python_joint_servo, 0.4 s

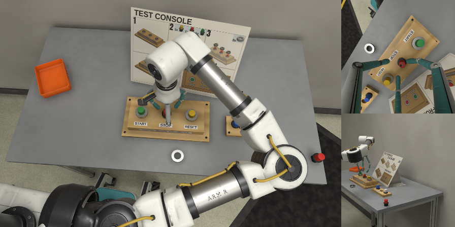R joints 103 65 -79 118 -80 104 -140, 422 -245 121, -1 0 -100, 97 24 -1, 58, tips 0 -35 199, 31 18 199, -31 18 199. Torso joints 255. Base. Camera 117 -313 871, 37 7 -93, 17 -98 0
arm.servo_j([1.800, 1.139, -1.381, 2.054, -1.394, 1.808, -2.448])
arm.gripper.move(0.058)
arm.move_thumb(0.000, -0.035, 0.199)
arm.move_index(0.031, 0.018, 0.199)
arm.move_middle(-0.031, 0.018, 0.199)
torso.move(0.255)
base.move(0.000, 0.000, 0.000)

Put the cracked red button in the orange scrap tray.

arm.servo_j([1.745, 1.125, -1.426, 2.048, -1.468, 1.730, -2.455])
arm.gripper.move(0.059)
arm.move_thumb(0.000, -0.036, 0.199)
